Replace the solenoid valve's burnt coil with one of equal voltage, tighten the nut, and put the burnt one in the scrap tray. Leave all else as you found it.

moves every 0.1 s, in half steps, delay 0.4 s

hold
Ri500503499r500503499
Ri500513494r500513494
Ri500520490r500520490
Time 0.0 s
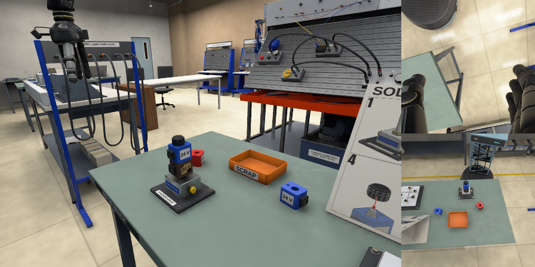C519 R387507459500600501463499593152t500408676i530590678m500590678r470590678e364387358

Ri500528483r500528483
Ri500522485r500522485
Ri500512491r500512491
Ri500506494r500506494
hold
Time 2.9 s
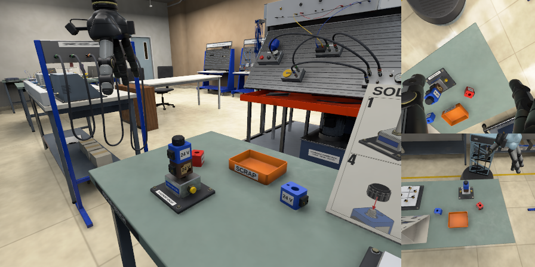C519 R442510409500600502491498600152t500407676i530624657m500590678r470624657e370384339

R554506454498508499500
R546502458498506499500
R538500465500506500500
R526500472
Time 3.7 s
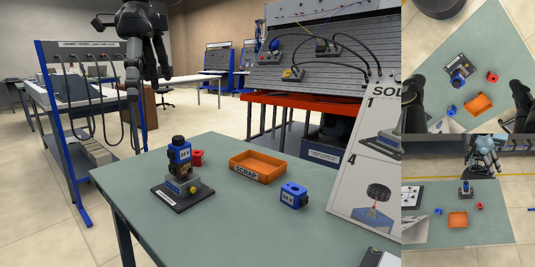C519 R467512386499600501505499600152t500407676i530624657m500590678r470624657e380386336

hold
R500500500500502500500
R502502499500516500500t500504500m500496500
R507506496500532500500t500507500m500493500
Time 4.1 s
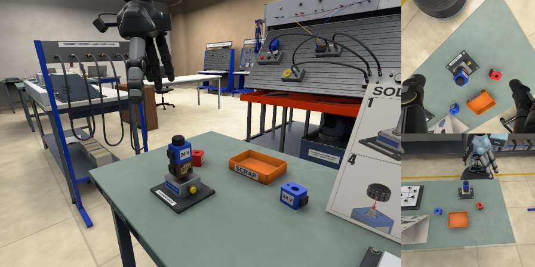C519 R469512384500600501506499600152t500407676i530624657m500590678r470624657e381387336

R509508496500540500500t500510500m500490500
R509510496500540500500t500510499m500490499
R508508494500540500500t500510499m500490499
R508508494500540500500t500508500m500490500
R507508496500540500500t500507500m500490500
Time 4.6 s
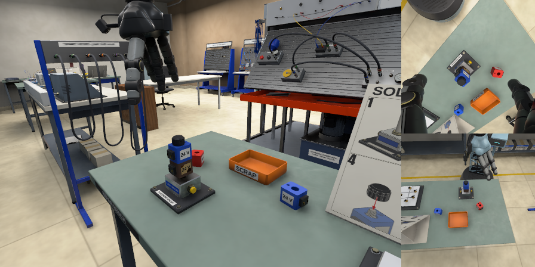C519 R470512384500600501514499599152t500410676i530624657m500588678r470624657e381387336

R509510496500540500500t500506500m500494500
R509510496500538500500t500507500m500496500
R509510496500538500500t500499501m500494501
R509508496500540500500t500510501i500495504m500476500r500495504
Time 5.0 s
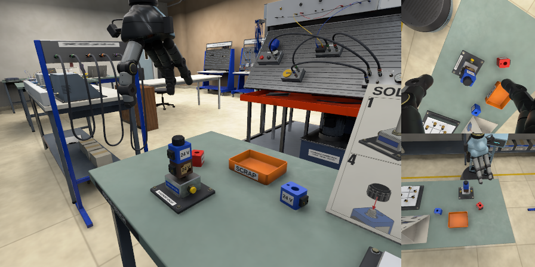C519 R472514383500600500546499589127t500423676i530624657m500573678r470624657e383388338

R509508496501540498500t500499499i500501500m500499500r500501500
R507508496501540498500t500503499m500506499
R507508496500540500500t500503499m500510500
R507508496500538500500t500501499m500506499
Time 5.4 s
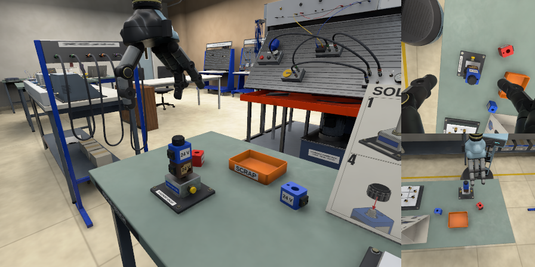C519 R474517382500600500569500572114t500429676i530624657m500566678r470624657e384389340

R509510496500538500500t500501500m500502500
R507510496500540500500
R507510496500540500500
R510508494500540500500
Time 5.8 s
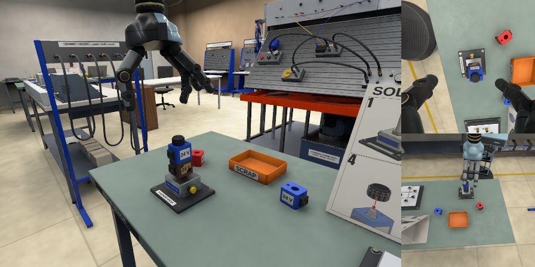C519 R475518382501600500588499548109t500431676i530624657m500563678r470624657e385390342

R510508494500538500500
R510508494500538500500
R509508496500540500500
R509508496501540498500
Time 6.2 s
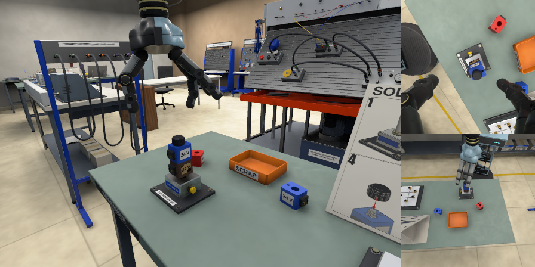C519 R477520381500600500598500521110t500432676i530625657m500565678r470625657e386391344

R509510496500540500500
R508510494500540500500
R508508494500536500500
R505506495500522500500
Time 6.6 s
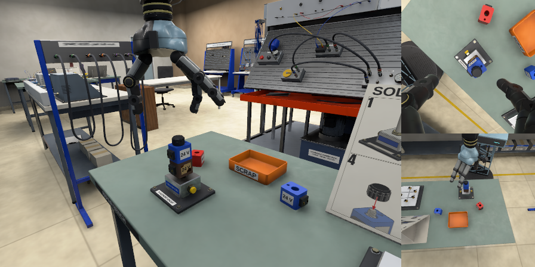C519 R479522380500600500600500492110t500432676i530625657m500565678r470625657e388392346

hold
R500500500
hold
hold
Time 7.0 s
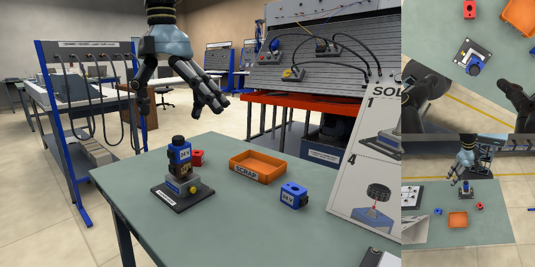C519 R481524379500600500593500463110t500432676i530625657m500565678r470625657e389393348

hold
R500502500500516500500t500504500m500497500
R500504500500532500500t500507500m500493500
R502506501500540500500t500510500m500490500
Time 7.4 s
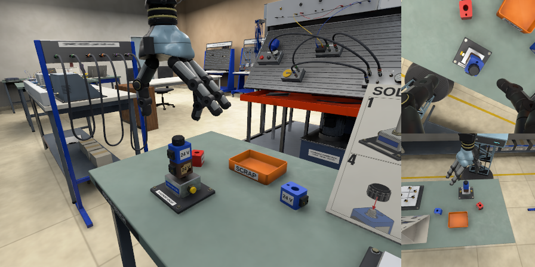C519 R482524379500600500592500460110t500432676i530625657m500565678r470625657e389393349

R502506499500540500500t500510500m500489500
R502504499498538499500m500489500
R502504499498538499500t500506500m500488500
R502504501500538500500t500505500m500488500
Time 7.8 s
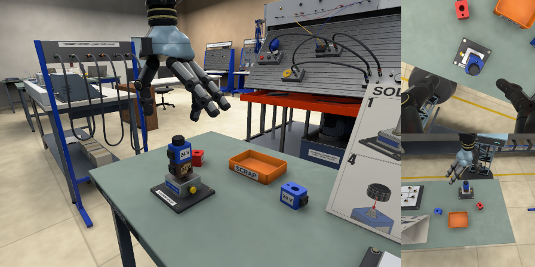C519 R482525379500600500587500450105t500435676i530625657m500563678r470625657e389393350

R502506501500538500500t500506500m500488500
R502504499501540498500t500508500m500490500
R502504499501540498500t500510500m500495500
R501504498500538500500t500511500m500496500
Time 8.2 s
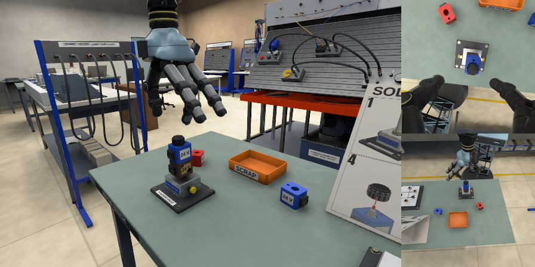C519 R482526378500600499569499428083t500444676i530625657m500550678r470625657e389394352

R502506499500538500500t500501500
R502506499500538500500t500507499i500497503m500485497r500497503
R501506498500538500500t500502500i500501500m500499500r500501500
R502504499500538500500t500505500
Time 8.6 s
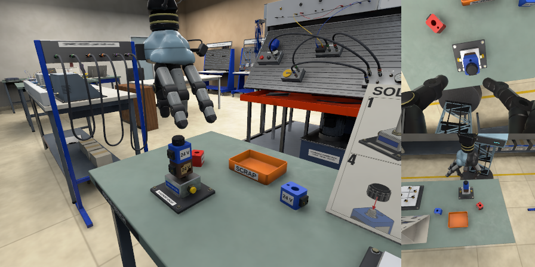C519 R483527378501600499545499411063t500452676i530625657m500538678r470625657e388395355

R502504501500538500500t500504500i500501499r500501499
R502504501500540500500
R502506499500540500500
R502506499500538500500i500502498r500502498
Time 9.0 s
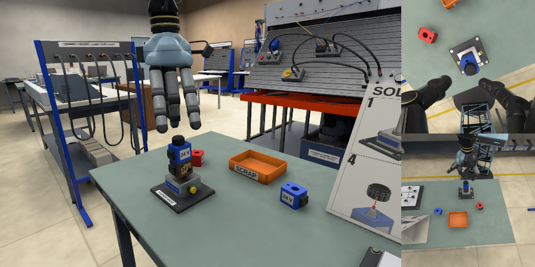C519 R483528378500600499518499402048t500458676i530624658m500529677r470624658e388396358

R502506499500538500500
R501504498500538500500
R500504500500538500500
R501504498500538500500
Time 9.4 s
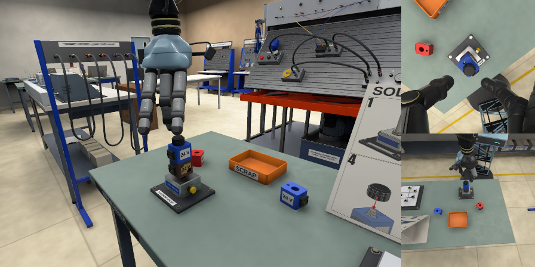C519 R484529378500600499493499400050t500461676i530623659m500535678r470623659e388397361

R502506499500538500500
R502506501500538500500
R502506501500538500500
R502506499500538500500
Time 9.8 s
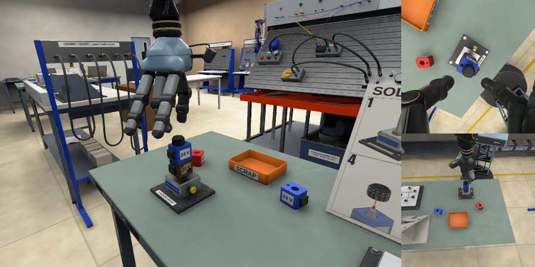C519 R484530378500600500462500408050t500462676i530623659m500535678r470623659e388398364

R502504499500536500500
R502502499498524499500
hold
R499500502500500500500
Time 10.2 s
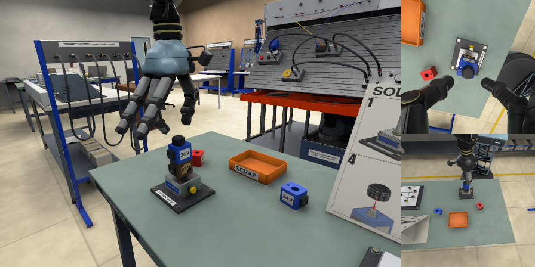C519 R485531377500600500437500422050t500462676i530623659m500535678r470623659e388399367

R500500500
Rt500502500i500502498m500498500r500502498
R500504500m500497500
R500510500t500508498i500499500m500488497r500499500
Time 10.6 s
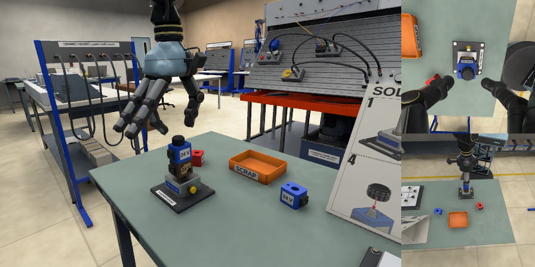C519 R485532377500600499424499435050t500462676i530623659m500535678r470623659e387400370

R500518500t500503500i500503497m500499500r500503497
R501524498i500505496r500505496
R501526498i500503497r500503497
R500526500i500504496r500504496
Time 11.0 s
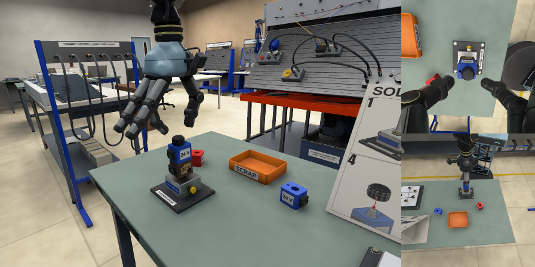C519 R485532377500600500425499434049t500462676i530622659m500534678r470622659e388400370

R500520500
R501514498
R501508498
hold
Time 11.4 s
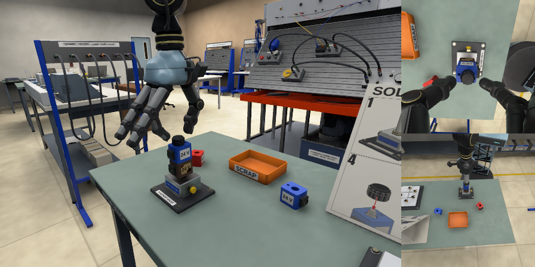C519 R485537377499600500425499434043t500466676i530623658m500532678r470623658e390402371

hold
hold
Rt500503500m500497500
Rt500505500m500495500
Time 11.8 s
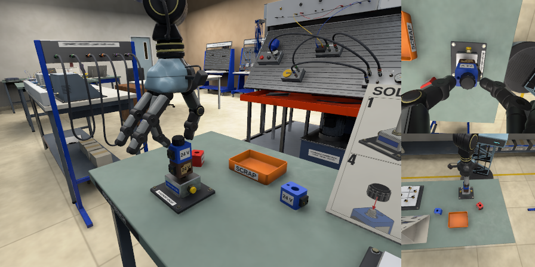C519 R485540377499600500425499434043t500466676i530625657m500532678r470625657e391403372

Rt500505500
Rt500505500m500495500
Rt500505500m500495500
Rt500505500m500495500
Rt500501500m500495500
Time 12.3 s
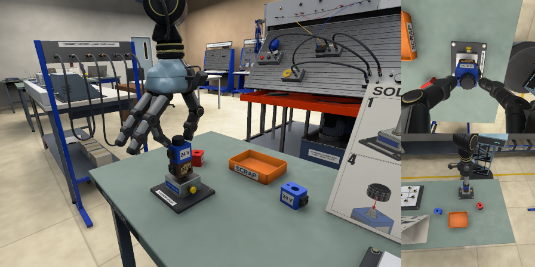C519 R485540377500600500425499434037t500468676i530625657m500529678r470625657e391403372

Rt500501500m500499500
Rt500512496i500496503m500482493r500496503
Rt500524491i500493506m500466484r500493506
Rt500532485i500493506m500455474r500493506
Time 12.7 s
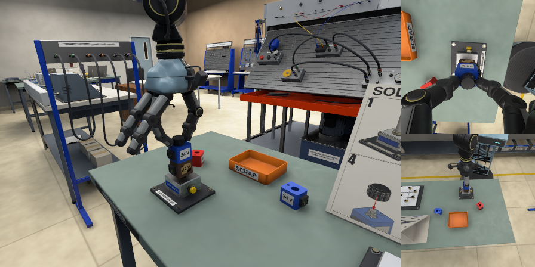C519 R485540377500600500425499434028t500472676i530625657m500524678r470625657e391403372

Ri500492506m500456476r500492506
Rt500531485i500492506m500456475r500492506
Rt500531486i500492506r500492506
Ri500492505r500492505
Ri500492505r500492505
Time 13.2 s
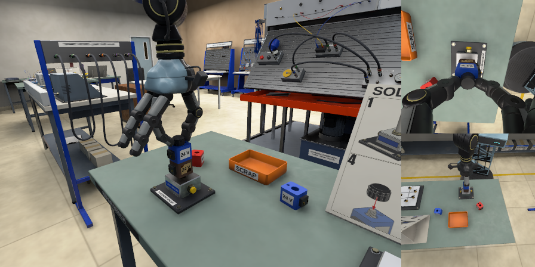C519 R485540377499600500425499434023t500475675i530618662m500522677r470618662e391403372

Ri500492505r500492505
R501498498500494500500t500530486i500492505r500492505
R502498499500486500500i500492504r500492504
R502496499500470500500
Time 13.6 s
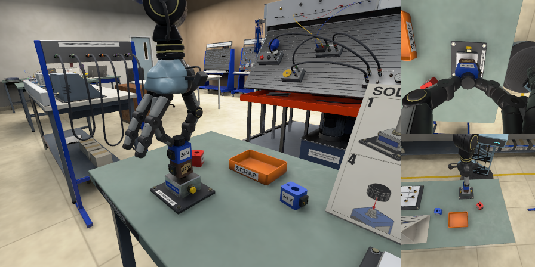C519 R485540377499600500425499434023t500475675i530610668m500522677r470610668e391403372

R503496497500450500500i500495502r500495502
R503496497501432498500
R502496499501418498500
R499496502500408500500
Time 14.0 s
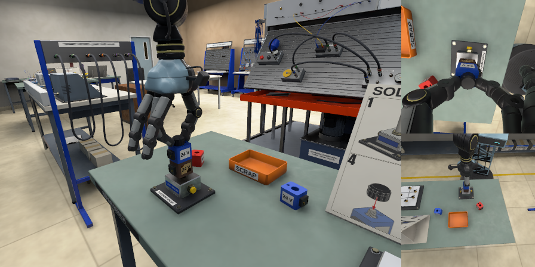C519 R485540377499600499429499429023t500475675i530599674m500522677r470599674e392403371

R493498504499402504500
R482496504499400504500t500532485i500499501r500499501
R472496503497398503500
R464496497497398505500m500468480
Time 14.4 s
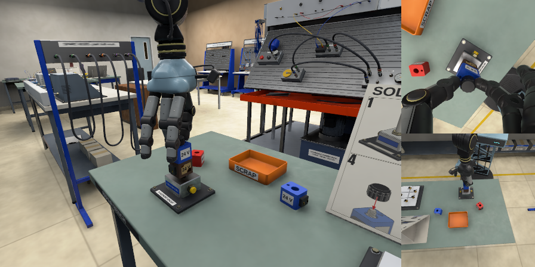C519 R487540377501600500472500404024t500474676i530596676m500521677r470596676e393402366

R492494492500516500500t500530486i500499500m500482490r500499500
Rm500481490
R505502481
R500504485m500481489
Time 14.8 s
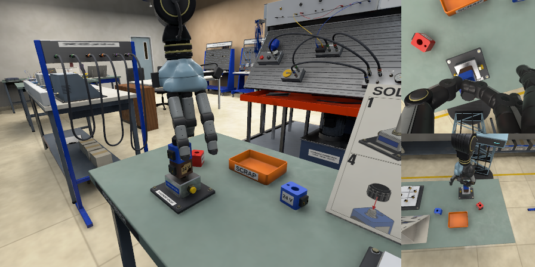C519 R490540380503600501540499408000t500481674i530595676m500496666r470595676e397400359

R494504490499500502500t500528486
R493506496t500525488i500496502m500484491r500496502
R492506498t500518491i500492503m500492496r500492503
R492506500t500509499i500493503m500500503r500499501
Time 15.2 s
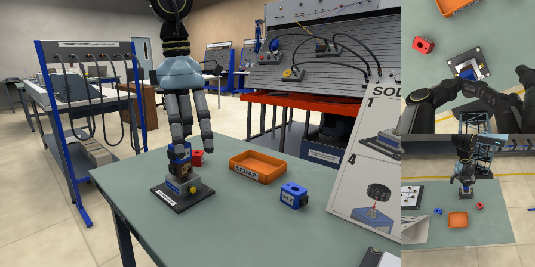C519 R490539379504600501524500403000t500481674i530594676m500497667r470594676e396400359

Rt500481509i500497501m500526516r500515493
Rt500449509i500501499m500568517r500523488
Rt500431501i500503499m500589511r500528482
Rr500521485
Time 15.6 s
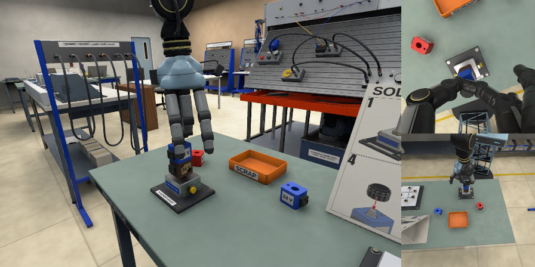C519 R491539378504600501524500403000t500482674i530589678m500497667r470590678e397400359

Rt500465491
Rt500484493m500517494r500506495
hold
R498500499
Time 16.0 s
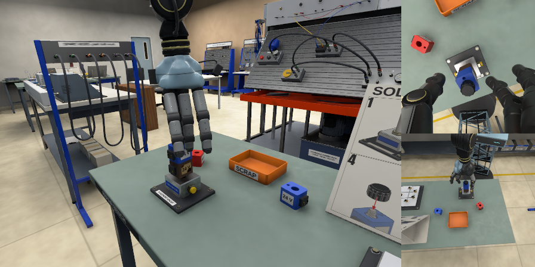C519 R490539378503600501524500403079t500443685i530589678m500545686r470611668e396400359

R488494499499508504500t500498499
R478490496496516507500t500501500i500498500m500498500
R472490495497524505500t500505500i500495500m500495500
R471492492499526502500t500508500i500492500m500492500
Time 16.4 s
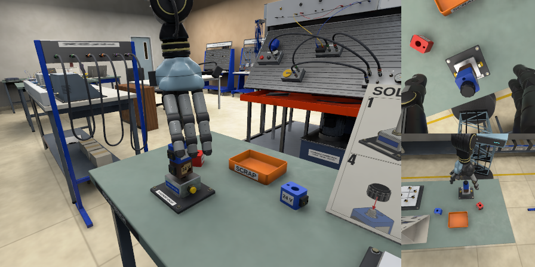C519 R490540378503600501524500403152t500409677i530591678m500589679r470624658e397401359

R481496495500524500500t500510500i500490500m500490500
R494498498500520500500t500510500i500490500m500490500
R499502502499516502500t500509500i500489500m500489500
R499500502499516502500t500507500i500489500m500489500
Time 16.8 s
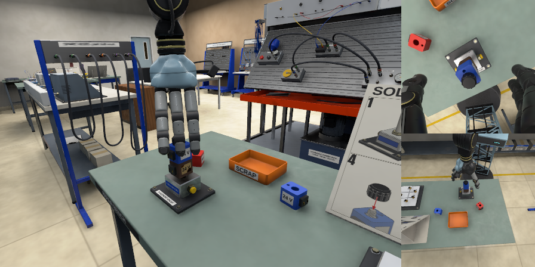C519 R485538378500600499511499401152t500411676i530587678m500587678r470624657e394400360

R499500502500516500500t500506500i500489500m500489500
R501500502500516500500t500506500i500489500m500489500
R500500500500518500500t500507499i500489500m500489500
R500500500500518500500t500508499i500489500m500489500
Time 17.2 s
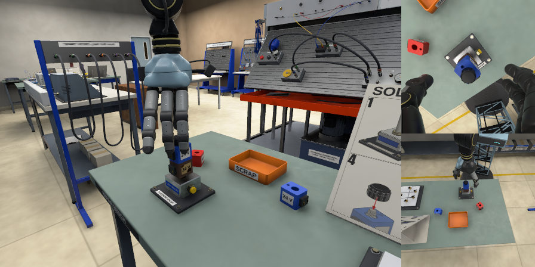C519 R483538377500600499497499400127t500423677i530573678m500573678r470624657e392399361

R498502499500516500500t500508499i500489500m500489500
R500502500500516500500t500509500i500489500m500489500
R500502500500516500500t500509500i500488500m500488500
R501502502500516500500t500510500i500488500m500488500
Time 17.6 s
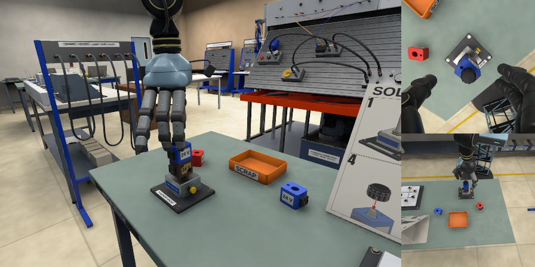C519 R484538378500600500484500401107t500430676i530560678m500560678r470624657e392399362

R499502502500516500500t500510500i500488500m500488500
R500500500500518500500t500510500i500495500m500495500
R500500500500518500500t500510500i500495500m500495500
R499500502500516500500t500511500
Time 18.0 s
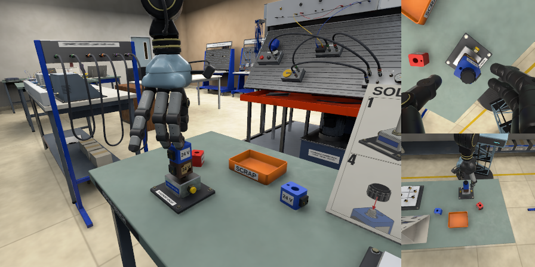C519 R483538378500600500474500403087t500438676i530548678m500548678r470624657e391400364

R499502502500516500500t500511500
R500500500500516500500t500503499i500496499m500496499
R500500500500516500500t500511498i500490498m500490498r500495504
R501500502500516500500t500502500i500501500m500501500r500501500
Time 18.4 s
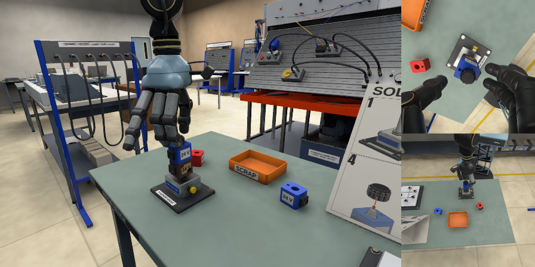C519 R484538378500600500462500408067t500449676i530539678m500539678r470624657e391400365

R501502502500516500500t500502500i500501500m500501500r500501499
R502502501500518500500t500500501i500505501m500505501
R500500500500518500500
R500500500500516500500
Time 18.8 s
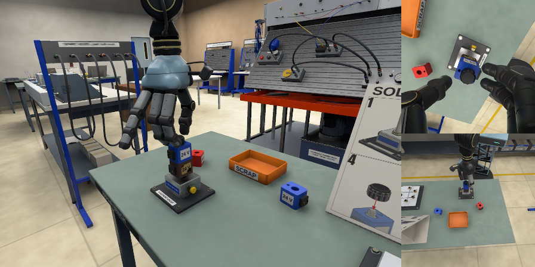C519 R484538378500600500450500413048t500460675i530532677m500531677r470622659e391401367

R500500500500516500500t500501500
R502500501500516500500m500501500
R500500500500516500500
R500500500500516500500
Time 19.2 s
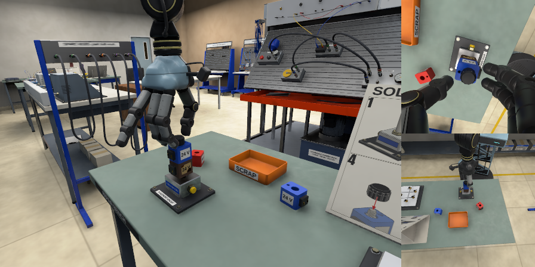C519 R484539378500600500439500421052t500461676i530536678m500536678r470624657e390401369

R500500500500518500500
R502500501500518500500
R502500501500516500500
R502500501500516500500
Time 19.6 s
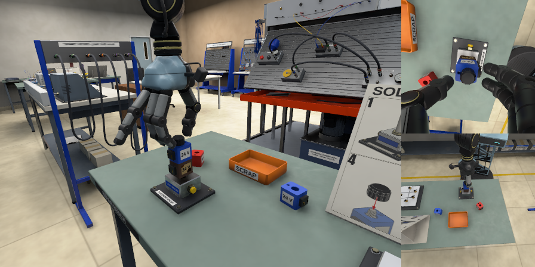C519 R484539378499600500430500428052t500461676i530536678m500536678r470624657e390402370

R500500500500516500500
R499502502500516500500
R501502502500516500500
R502500501498516499500
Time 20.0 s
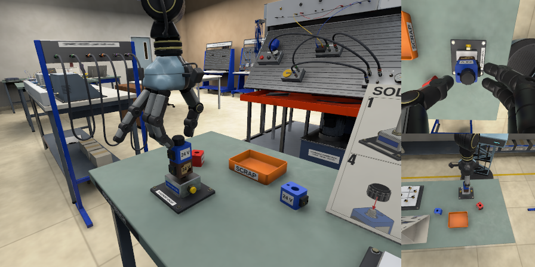C519 R484539378499600500422500438052t500461676i530536678m500536678r470624657e390402372

R500500500500510500500
R500500500500504500500
hold
hold
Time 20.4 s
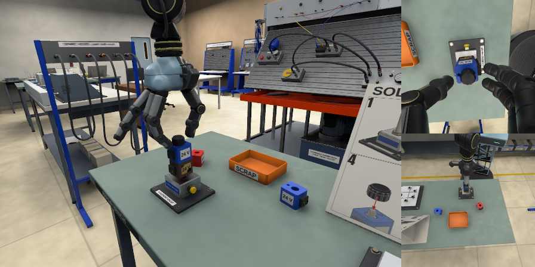C519 R484539379499600500415500448052t500461676i530536678m500536678r470624657e389403373

R498502501t500502500i500498500m500498500
R498506501t500505500i500495500m500495500
Ri500495500m500495500
Rt500505500i500495500m500495500
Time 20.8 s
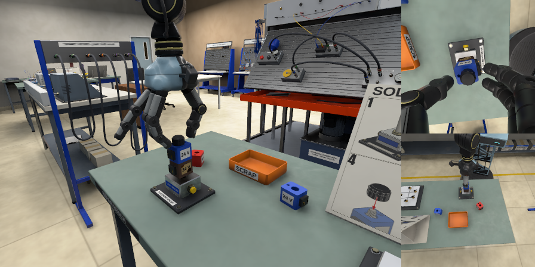C519 R484539379500600500413499451052t500461676i530536678m500536678r470624657e389404374

R500500500t500505500i500495500m500495500
Rt500505500i500495500m500495500
Rt500505500i500495500m500495500
Rt500505500i500495500m500495500
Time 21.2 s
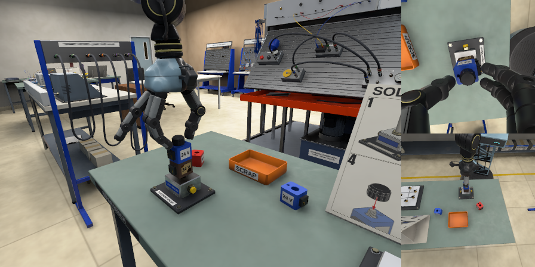C519 R484540379499600500413499451045t500464676i530532678m500533678r470624657e389404375

Rt500505500i500495500m500495500
Rt500505500i500495500m500495500
Rt500505500i500495500m500495500
Rt500505500i500495500m500495500
